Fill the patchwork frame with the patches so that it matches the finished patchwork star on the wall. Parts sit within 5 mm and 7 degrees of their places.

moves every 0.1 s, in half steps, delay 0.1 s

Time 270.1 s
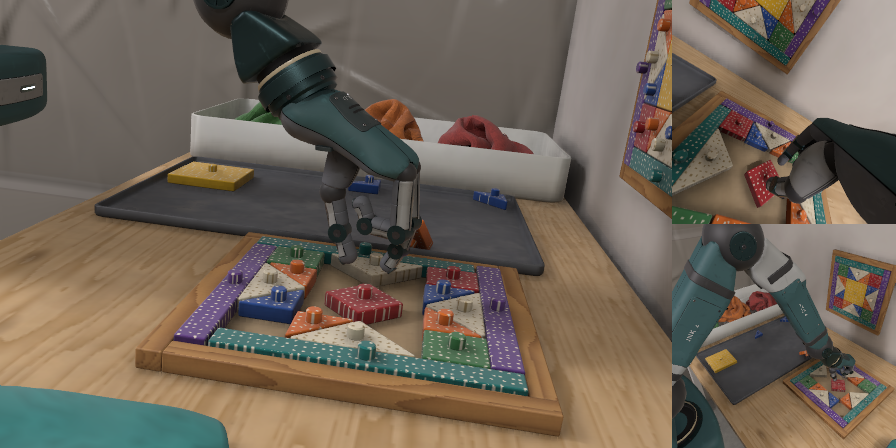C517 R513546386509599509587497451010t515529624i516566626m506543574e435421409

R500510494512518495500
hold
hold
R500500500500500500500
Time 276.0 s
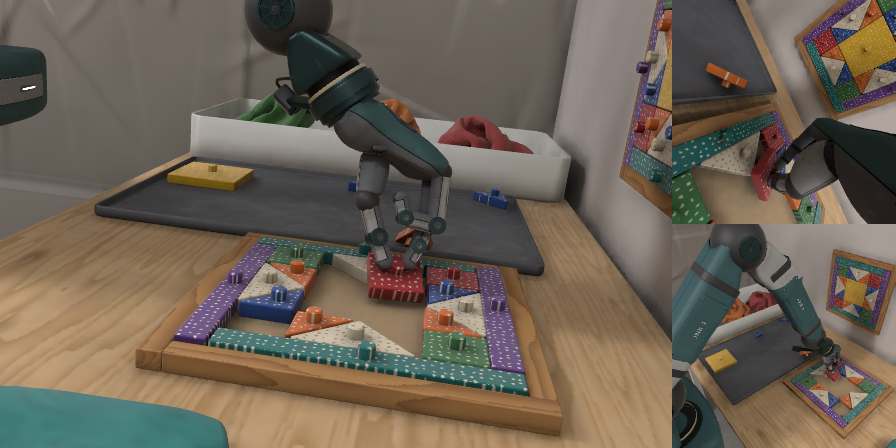C517 R520548395503596473599500511001t515533625i517556625m507544569e441425414

R469502453508522500500
R471500452508522500500
R472502459507520501500
R474506472506514503500
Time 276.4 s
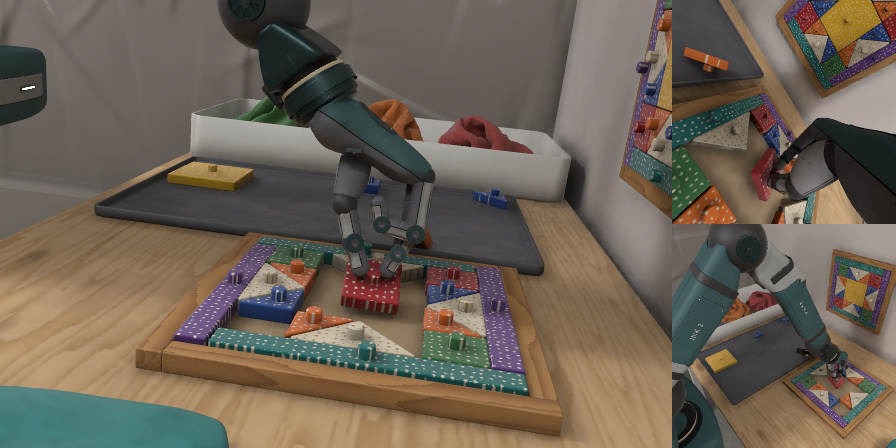C517 R515548388500598478600499498001t515533625i517556625m507544569e438423410

R487512491
R497514506500500500500
R502516515500498500500
R502514515500498500500
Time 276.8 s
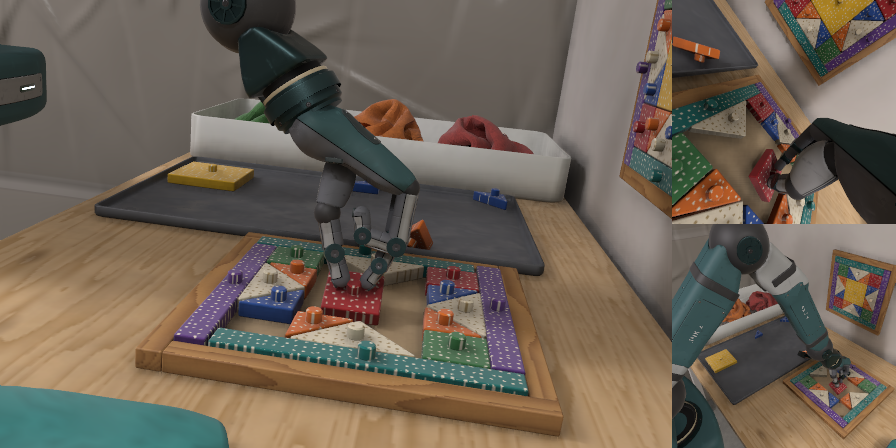C517 R511550384498598482599500490002t515532625i517555625m507544569e438424409

R501510511500498500500
hold
hold
hold
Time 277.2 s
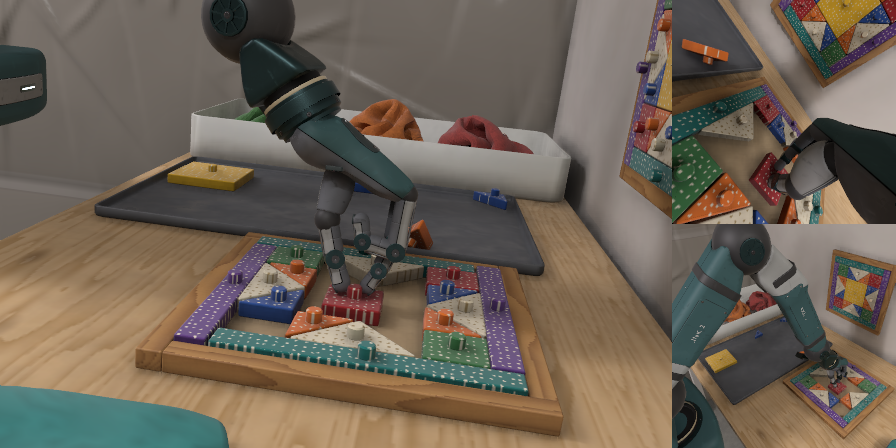C517 R511552386498598482600500491001t515533625i517555625m507544569e439424409

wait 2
Rt500502499i500498499
Rt501500500i500499500
Rt500498500i500502500
Rt500496500i500504500
Rt500496500i500504500
hold
Rt500497500i499503500
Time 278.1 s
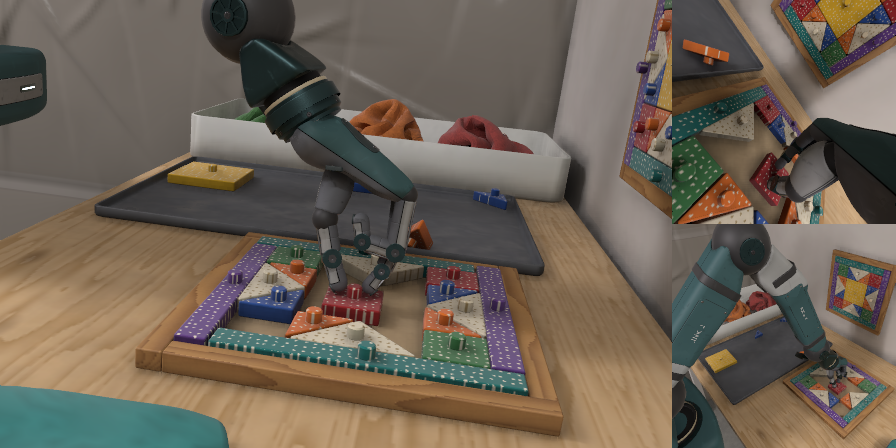C517 R511552387498598482600500491006t514529624i517558625m507544569e439424410

hold
hold
Rt501499500
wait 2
R500500497507510498500t501498500i500504500m500500502
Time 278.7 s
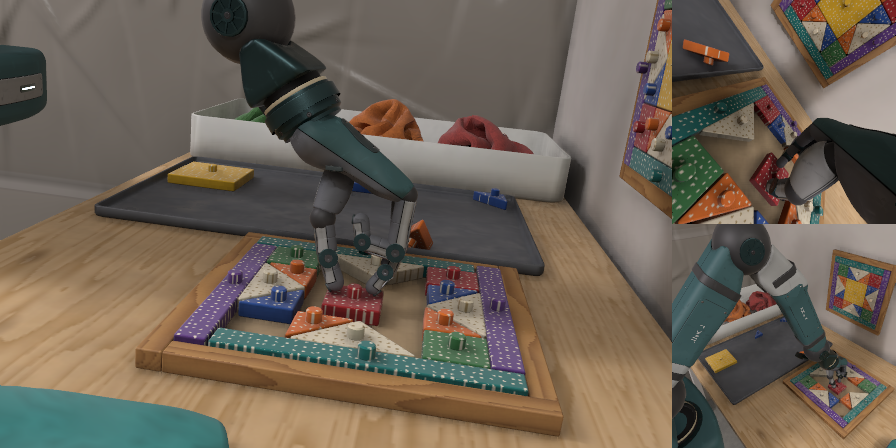C517 R511552387498598482600500491010t514527624i516560625m507544569e439424410

R500498494512520495500m500499503
R497494492521534492500t501499500m500499503
R495492490528542490500t501501500m500500502
R495492493525538490500t500503500i499501501m500500502
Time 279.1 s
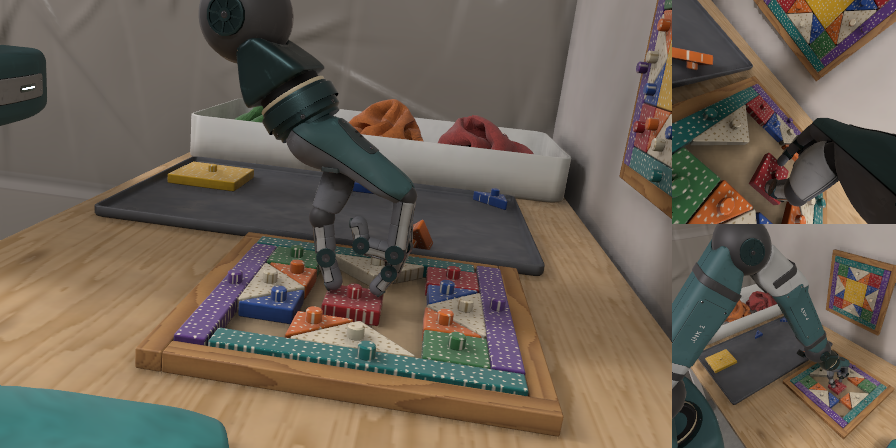C517 R511551386499600491598499478013t515525624i516564625m507543571e439424409

R497494494518528492500
R500496497510514495500m500501502
hold
hold
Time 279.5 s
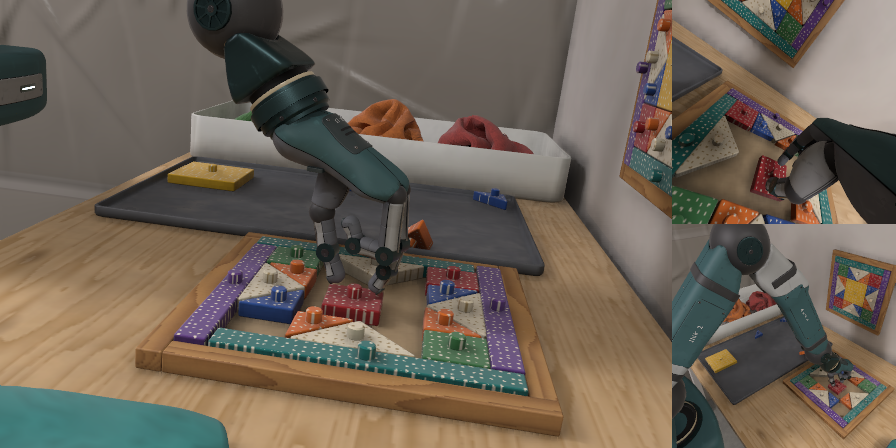C517 R511550385504600504591498458011t515528624i515565626m507543573e437423408

hold
R500504497500500500500
R498508496
R500510497
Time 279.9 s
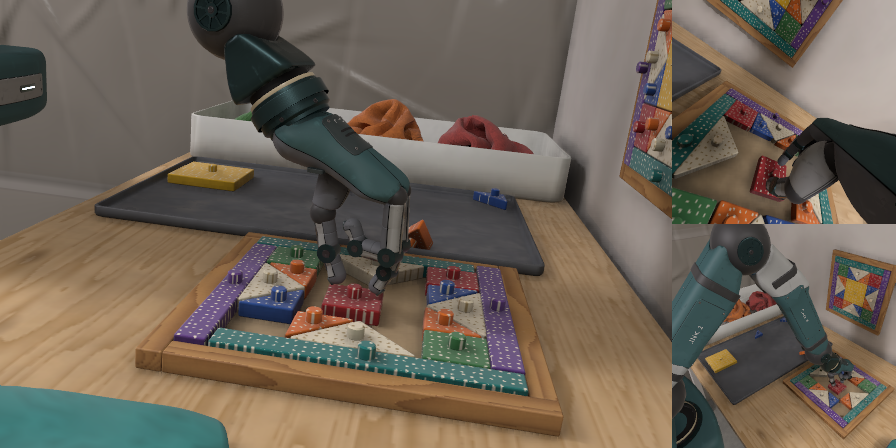C517 R511550385504600504591498458011t515528624i515565626m507544574e438424408

R500510497
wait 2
R500502500
Rt500505500i501494500
hold
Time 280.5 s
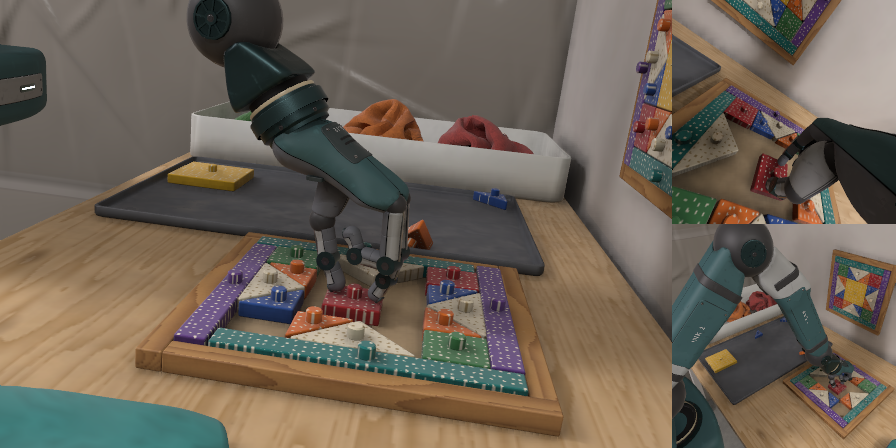C517 R511552385504600504591498458011t515528624i515565626m507544574e439425407

Ri501493500
R500502500500500500500t500505500i501493500
Rt499505500i500494500
R499500499t499501500i500497499
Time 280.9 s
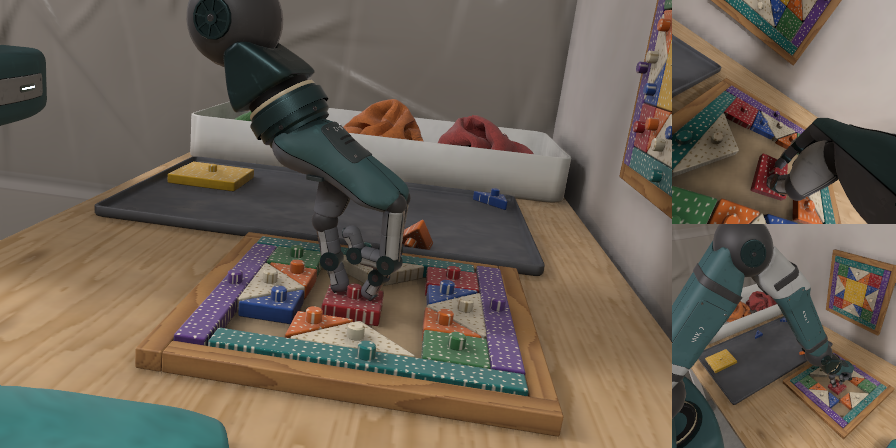C517 R511552385504600504591498458003t516532625i516558626m507544574e439425407

R499496499t500504498i501494497m500500498
R500490500m500500497
R500480500t501507498i501493498m500500497
R500468500i501494499m500500497
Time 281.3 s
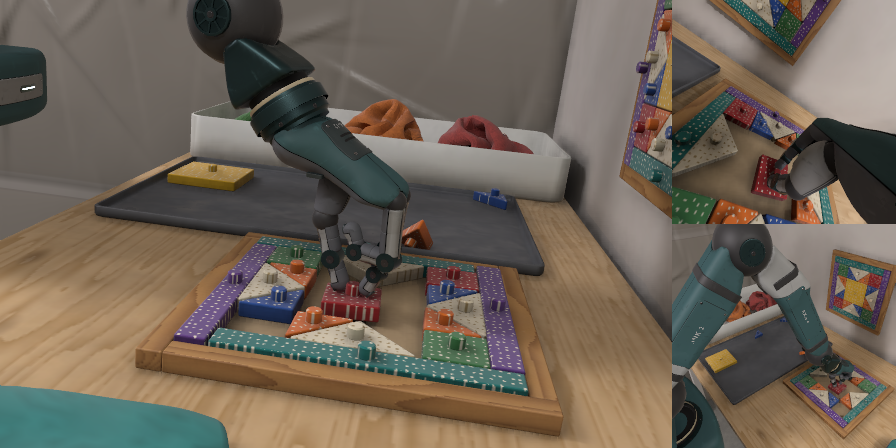C517 R511551385504600504591498458002t515532624i516556625m507544573e438424408

R501468499
hold
Rm500500498
R500500500
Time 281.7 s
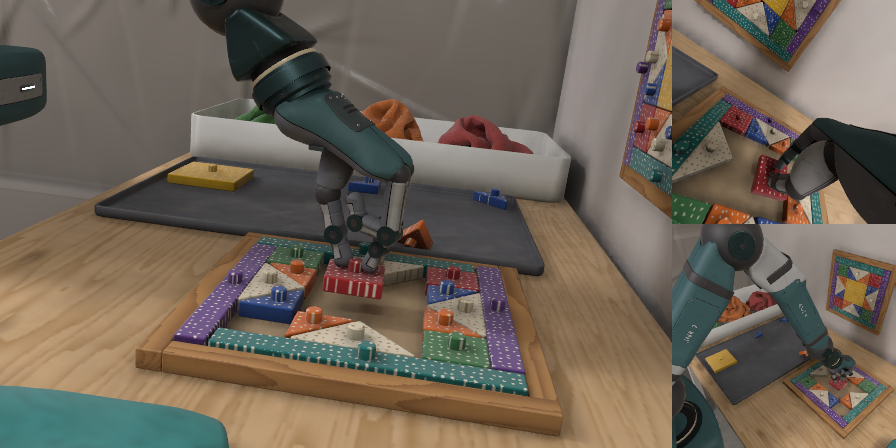C517 R511546385504600504591498458002t515533624i516557626m507544570e435421409

hold
R496494496
R487484488497500500500
R473482479497502500500
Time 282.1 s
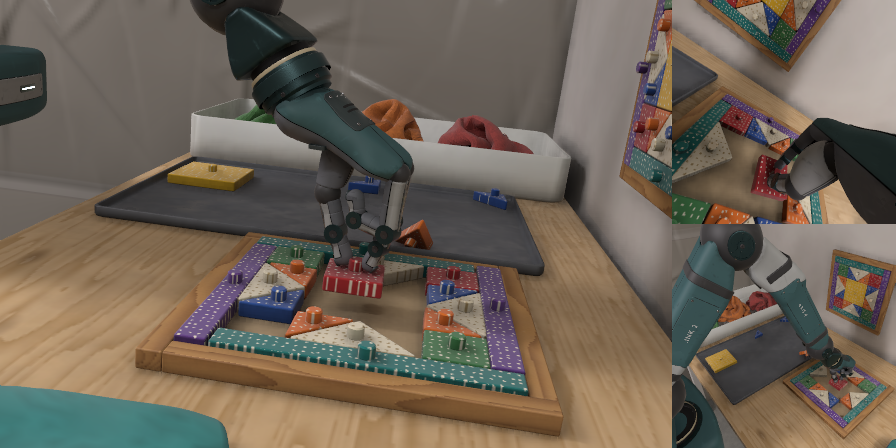C517 R511545384504600504590498458002t515533624i516556626m507544568e434421409

R459488471494502500500
R450498463492502500500
R444500458490504499500
R443502459492504500500
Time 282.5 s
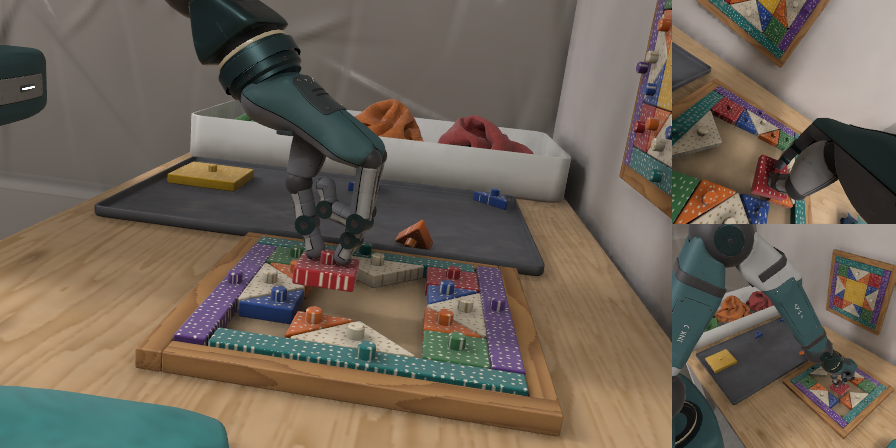C517 R503543379504600500590496456002t515533624i516556626m507544568e429418408

R446504465492504500500
R459510474
R478520486496502502500
R491522492
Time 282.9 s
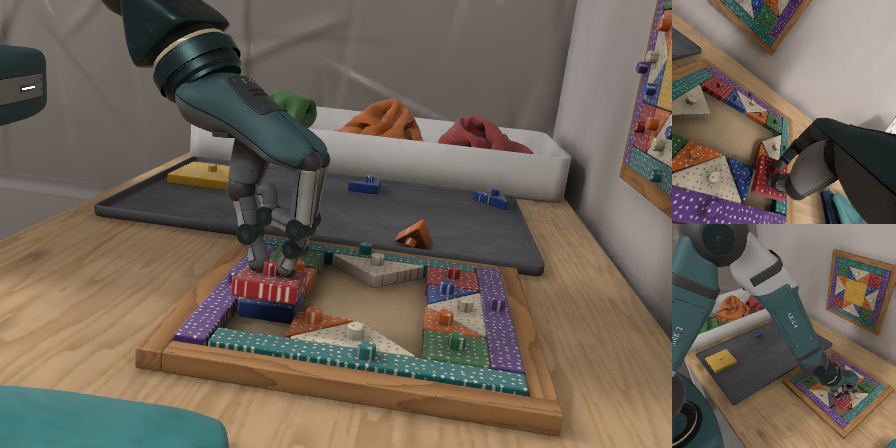C517 R494543372505600495589493455002t515533624i516556626m507544568e425416406

hold
hold
hold
hold
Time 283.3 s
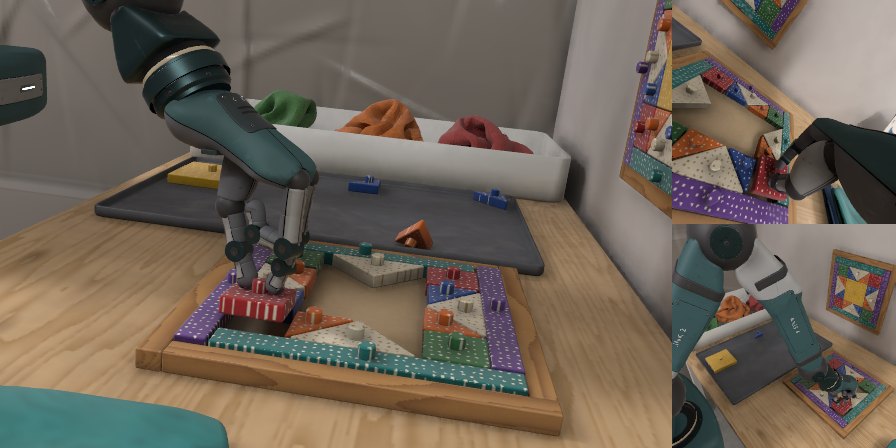C517 R492547371504600494589494454002t515533624i516556626m507544568e427418404

R501502499
R499504499
R499506499
R500508500
R501506501
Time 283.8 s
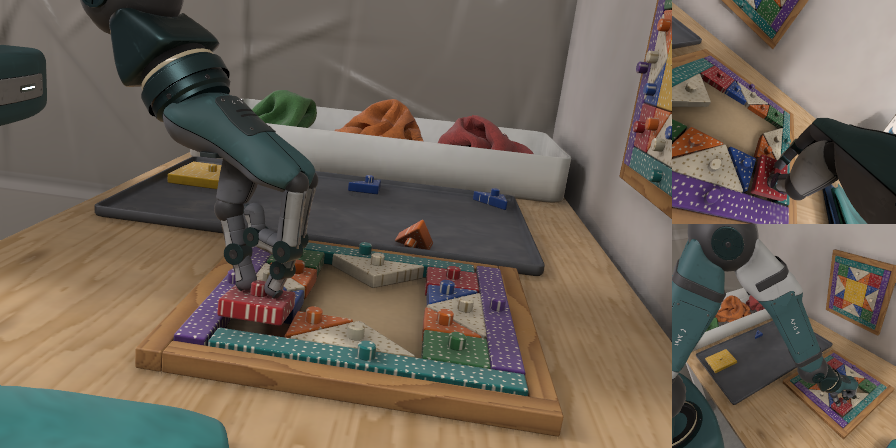C517 R492547371504600494589494454002t515533624i516556626m507544568e427418404

R500502503
hold
R500500503
hold
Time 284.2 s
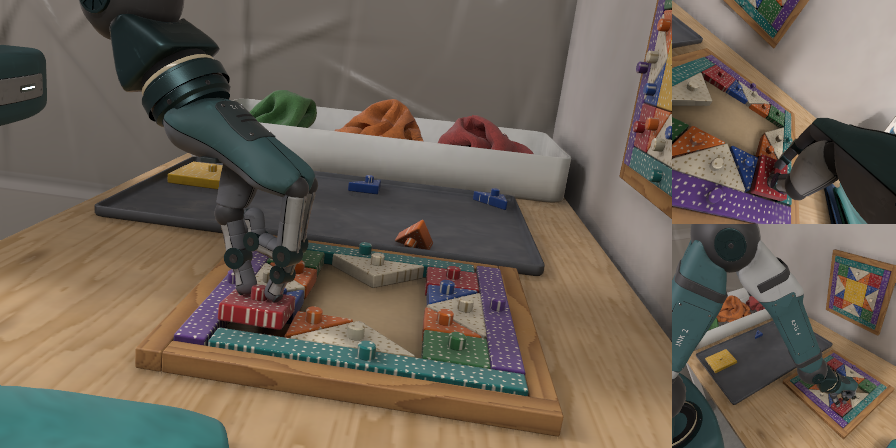C517 R492548371504600494589494454002t515533624i516556626m507544568e428419404

R500500500500500500500
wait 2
R501502501
R501504501
R501508501
R500510503
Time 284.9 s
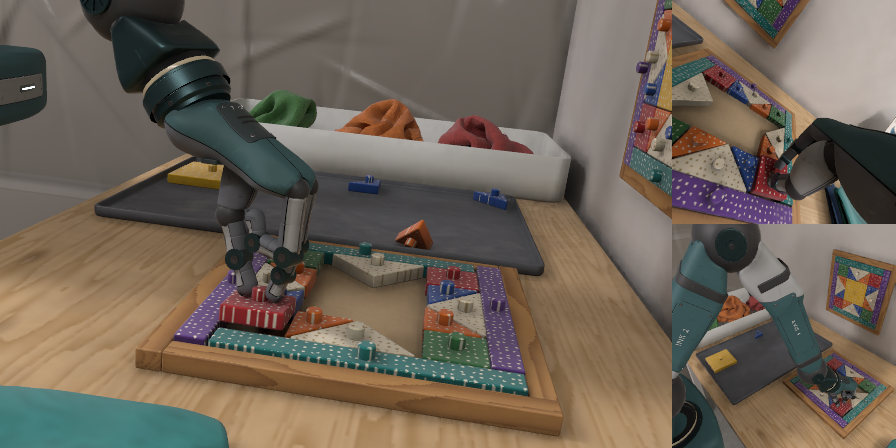C517 R492548371504600494589494454002t515533624i516556626m507544568e428419404

R500512503
R500510500t502506499
R500508497
R500506494
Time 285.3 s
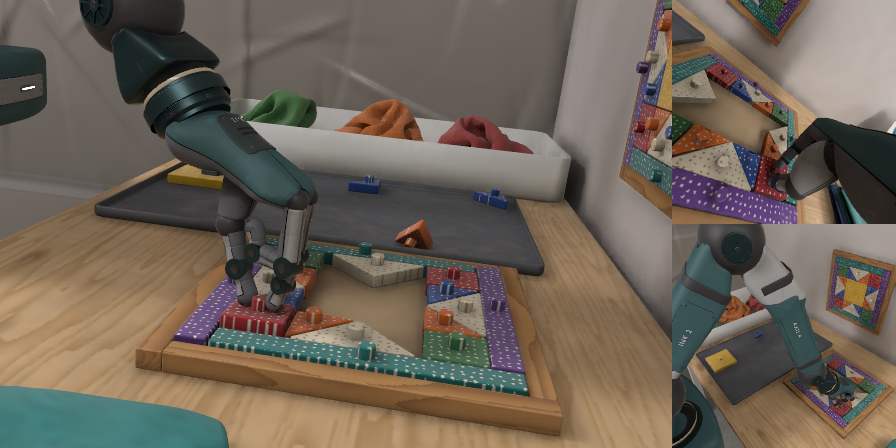C517 R492551371504600494589494454002t516533624i516556626m507544568e430420403

hold
hold
hold
Rt500503499i500497499
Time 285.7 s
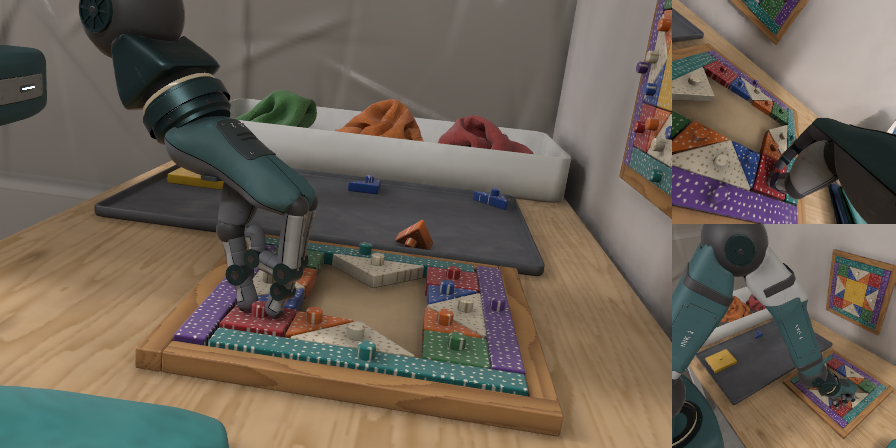C517 R492551371504600494589494454002t516533625i516556626m507544568e431421402

Rt500499500i500499500
Rt500498500i500502500
Rt500496500i500504500
Rt500495500i499508499m500500502
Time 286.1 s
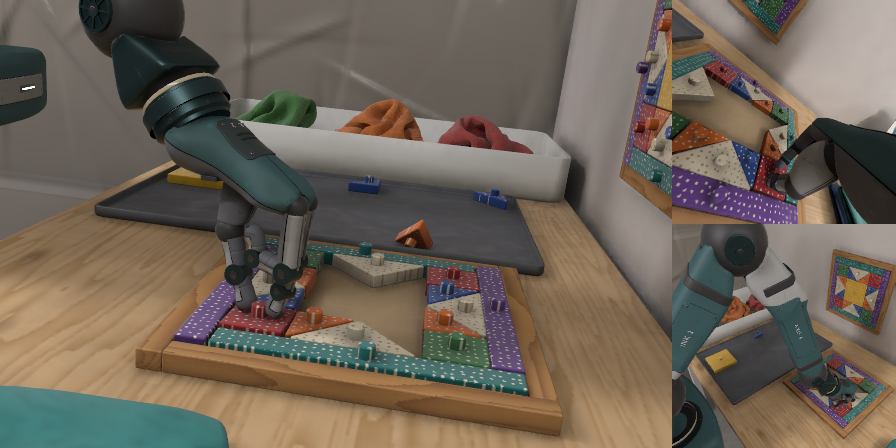C517 R492551371504600494589494454004t516531625i516557627m507544568e431421402

Rt499497500i499506499
Rt499501500m500500502
Ri500501500m500500502
Ri500499500m499500502
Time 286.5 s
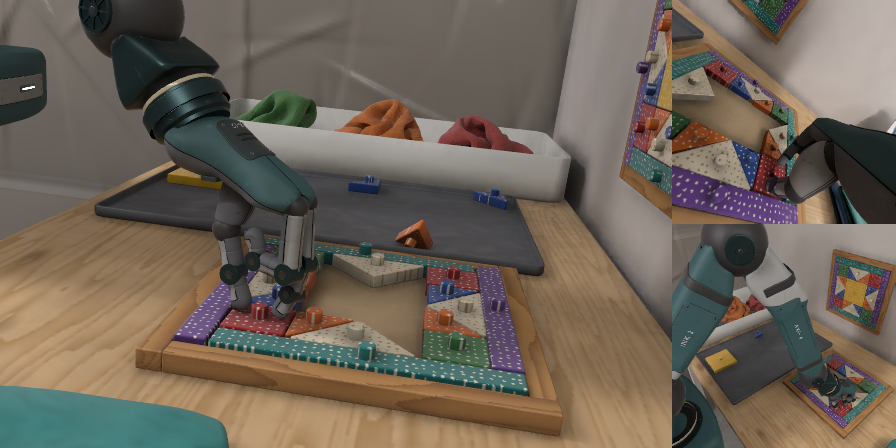C517 R492551371504600494589494454010t515528625i515564625m507544570e431421402

Ri500499500m499500502
Rm500500502
Rm500500502
hold
R500488500
R504468501
R522458520507504495500t500506500i500495500
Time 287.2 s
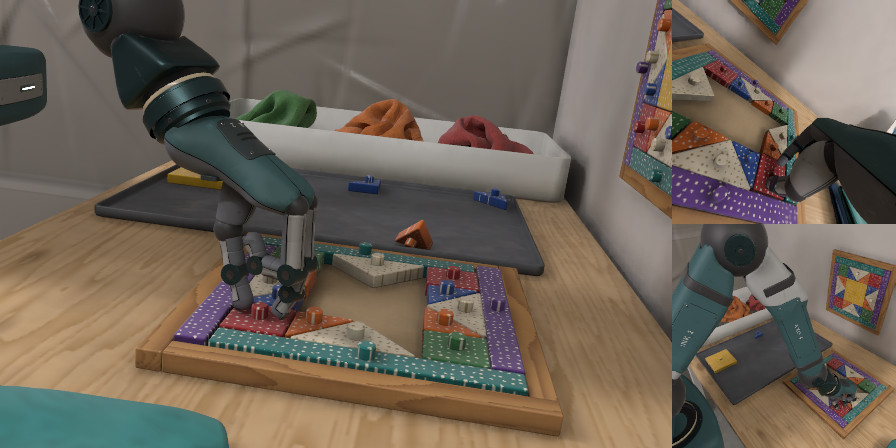C517 R492551371504600494589494454008t515530625i516563625m506544574e430420402

R552466555518508489500
R574478582526512489500t500506500i500495500
R577486594529512489500t500506499i501495500
R572494600531512490500t500506499i501495500
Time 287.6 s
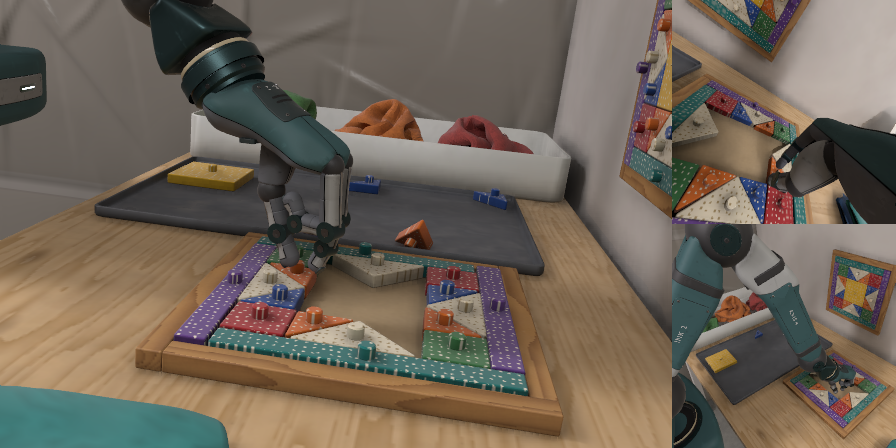C517 R501544380509599504586494449001t515535625i516559626m506544574e429418408

R571504604531512490500t500505500i501495500
R568510610531512490500t500504500i501495500
R560514613532512491500t500501500i500498500
R547516609528510493500t500504498i500494498m500500499
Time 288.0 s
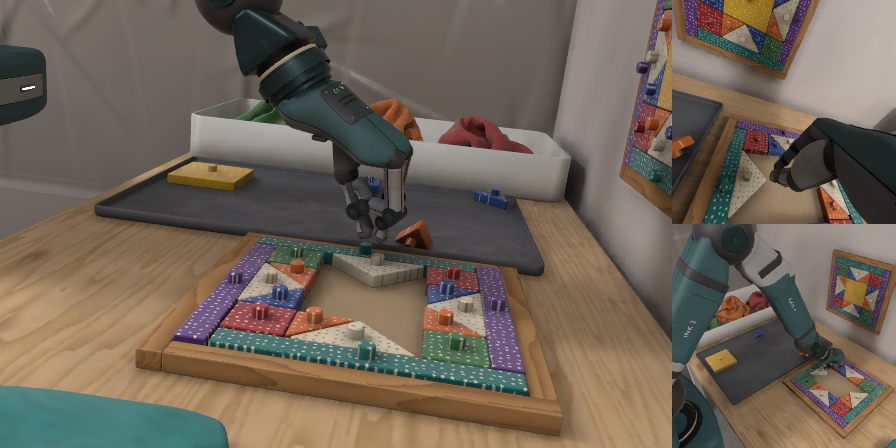C517 R514544399516596522582500442000t515540625i517554626m506544574e435420415

R536520600524508494500t500505498i500494498m500500497
R525526577517504496500
R517534544508500500500m500500497
R508530521m500500497
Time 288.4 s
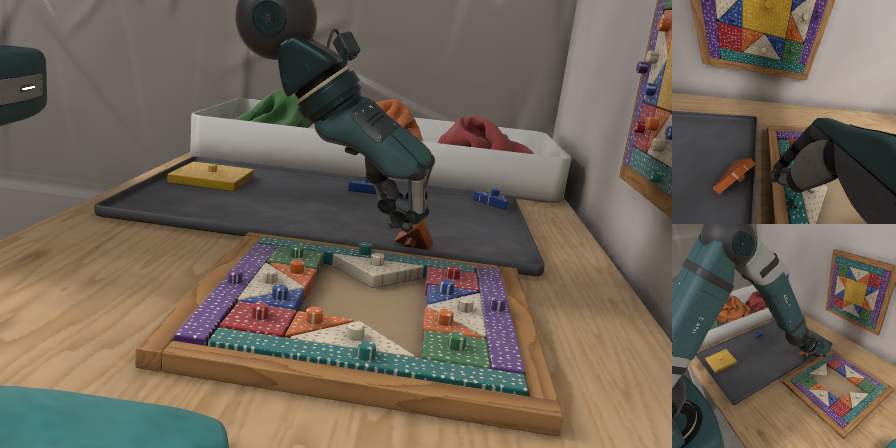C517 R523548421522590539578508438000t515541624i516552626m506544571e442424421

R503516508
hold
hold
hold
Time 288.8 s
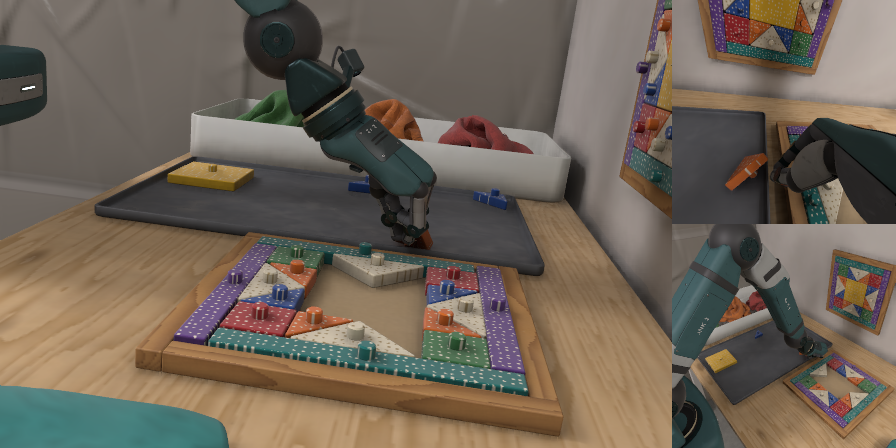C517 R524552424521589540578509438000t515541624i516552626m506544569e445427422

R509500508500498500500
R517502518500496500500
R522502523500494500500
R521500524500494500500
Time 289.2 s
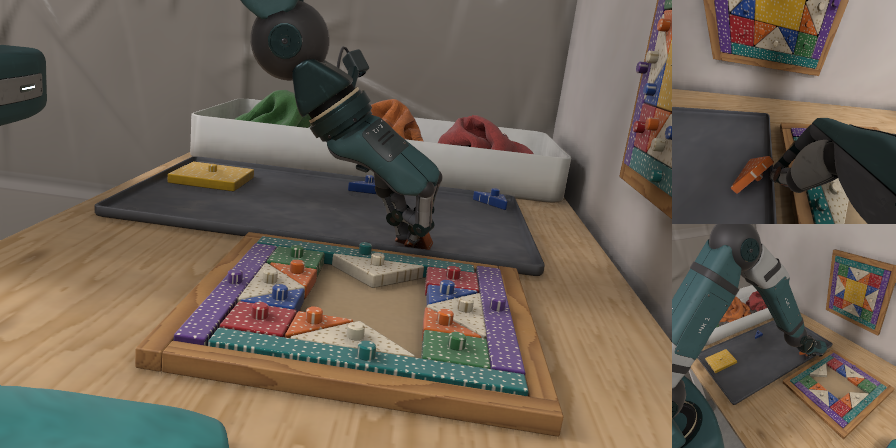C517 R526552426521589540579509439000t515541624i516552626m506544569e446428423

R521492524500494500500
R520488526500494500500
R520486526
R520486526501496499500
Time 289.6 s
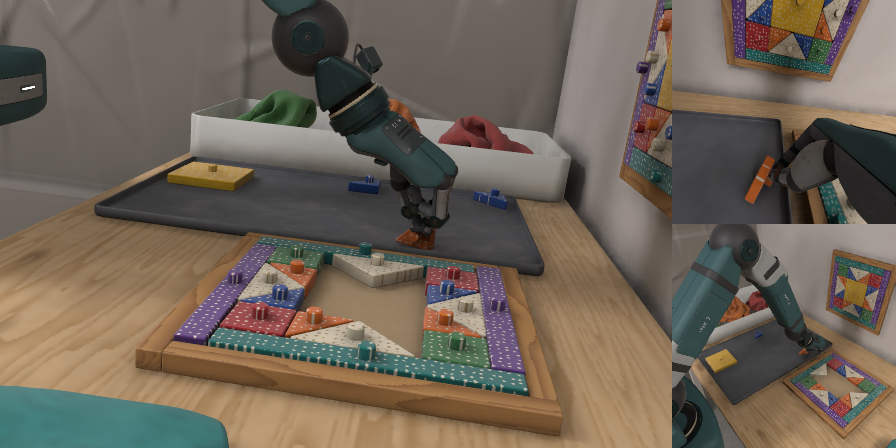C517 R531551432518589541582509443000t515541624i516552626m506544569e447429425

R523490526500494497500
R523498526500494500500
R523506526500494500500
R521506524500496500500
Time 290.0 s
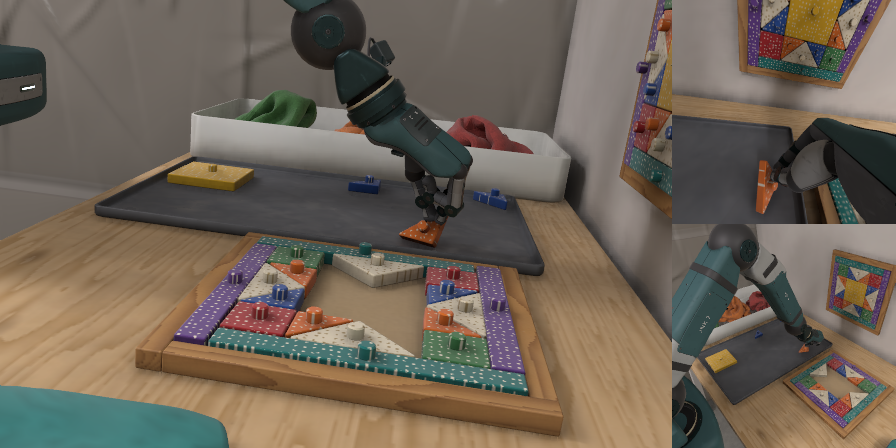C517 R535549437517589541584509446000t515541624i516552626m506544569e448430427

R512490519
R503476511500498500500
R499478504
hold
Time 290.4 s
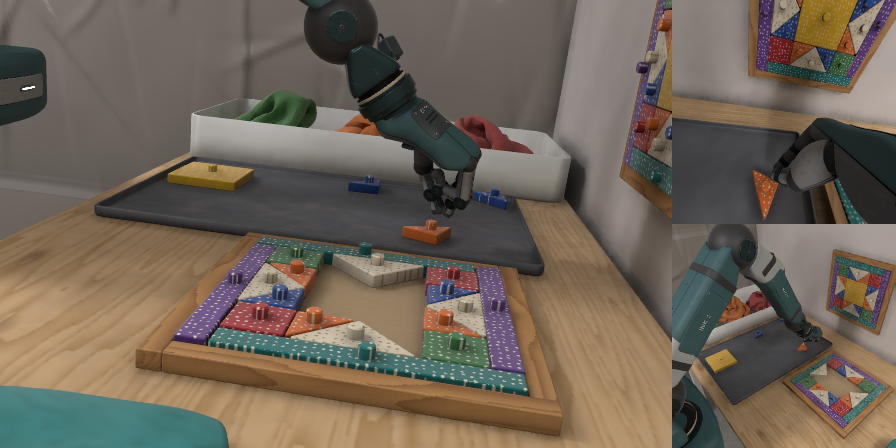C517 R537547440517589542585509448000t515541624i516552626m506544569e448430429

hold
hold
R499500504494492500500
R498500511487482499500t500500499i500499500m500500501
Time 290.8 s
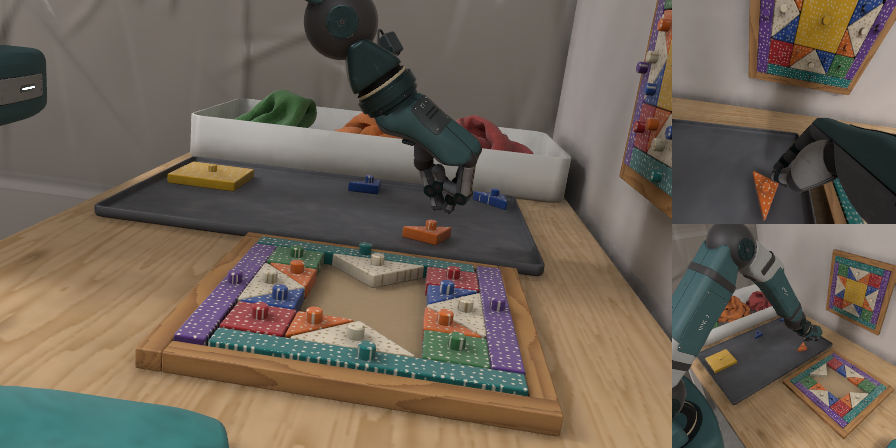C517 R537546440516589542585509448000t515541624i516552626m506544569e447429429

R495502517479470500500t500493500i499507500m500500504
R495502520473462500500t500488500i498513500m500500505
R495502517475466501500i498515501m500500504
R496504513482474500500i499508500
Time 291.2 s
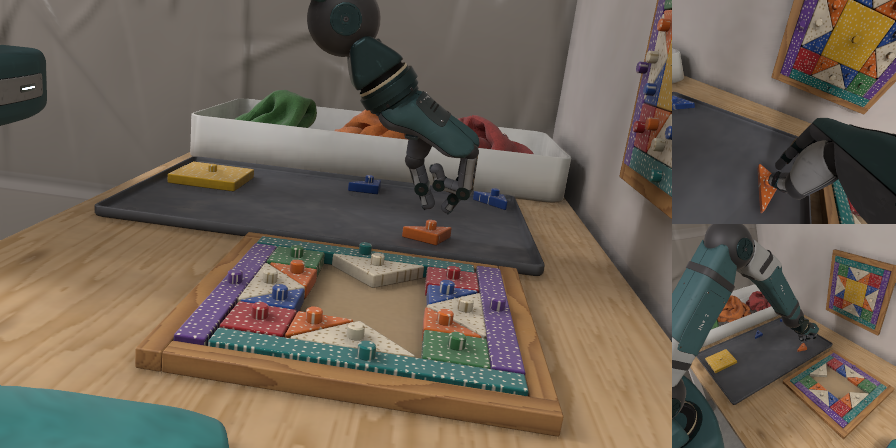C517 R536547443509595529594501467004t515533624i515561626m506544573e447429430

R498502509490486499500
hold
hold
hold
R499514499
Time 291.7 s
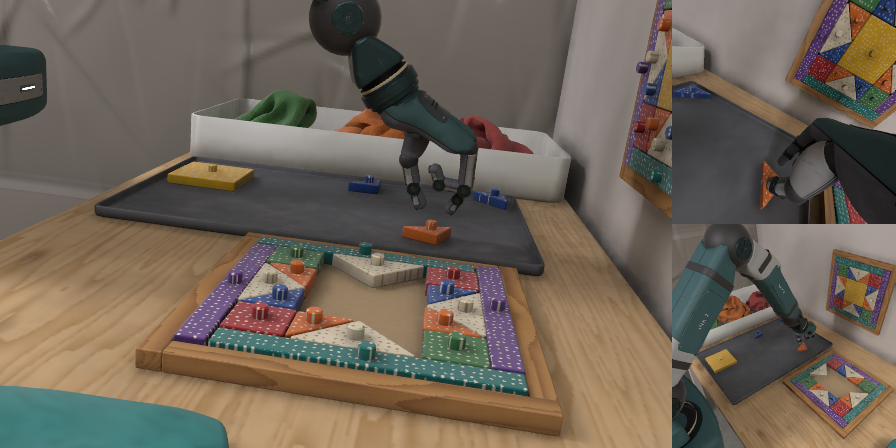C517 R535547444507597524597499476010t515529624i515565626m506544574e447429431

R497526500
R499528499
R500518500
R501510499
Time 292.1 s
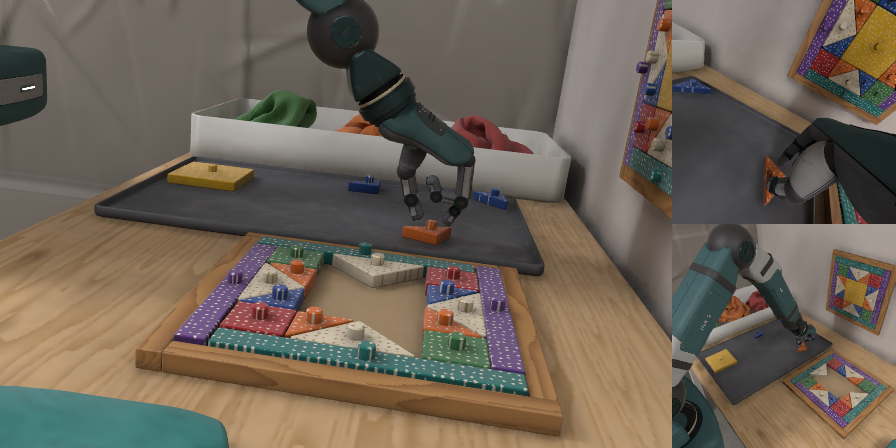C517 R535551444507597524597500475010t515529624i515565626m506544574e449431431

hold
hold
Rt500505501i501494500
Rt500505500
Rt500506500i501493500
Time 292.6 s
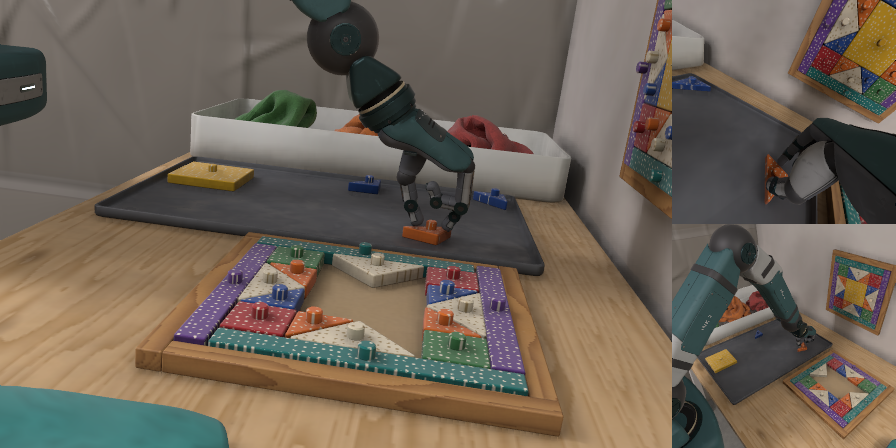C517 R535552444507597524597500475009t515529624i515564626m506544574e450432431

R500502500t500506500i501494500
Ri500495500
Rt500502499i500496499
Rt500504498i501494497m500500498
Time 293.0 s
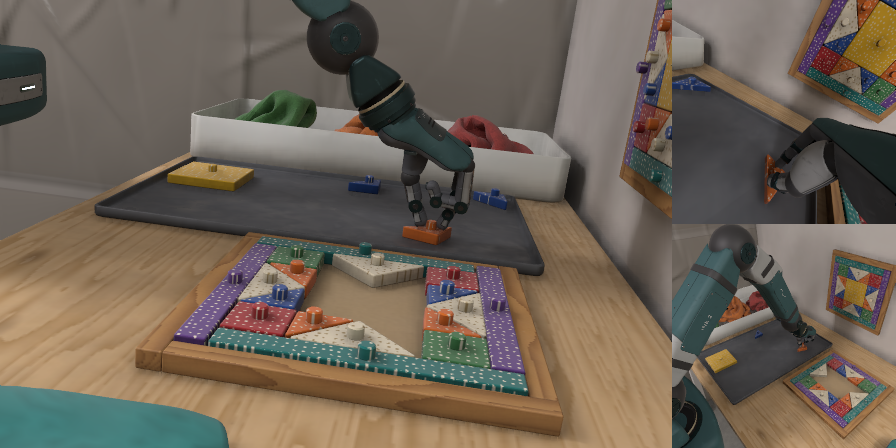C517 R535552444507597524597499475002t516534625i516558627m506544574e450432431

Rm500500497
Ri501495498m500500497
Rm500500497
R499500499
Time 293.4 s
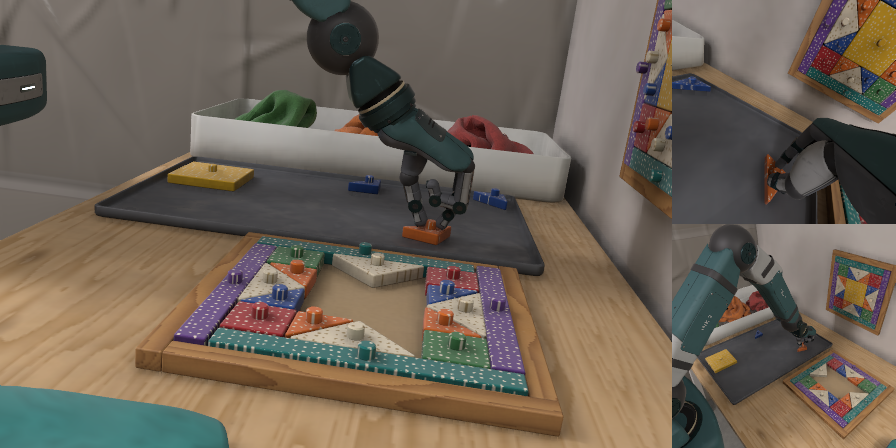C517 R535552444507597524597500475002t516534624i516558625m506544571e450432431

R500492500
R500484500
R500470500
R500464500
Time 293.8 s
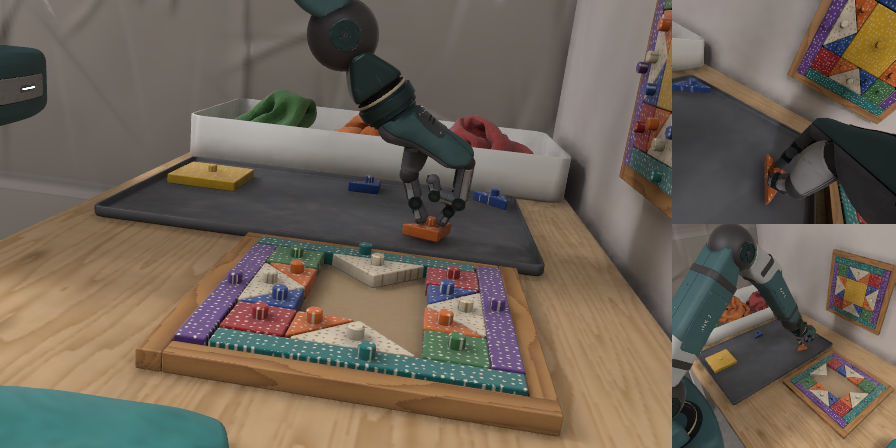C517 R535551444507597524597499475002t515533624i516558626m506544570e449431431

R500474500
R500490500
hold
hold
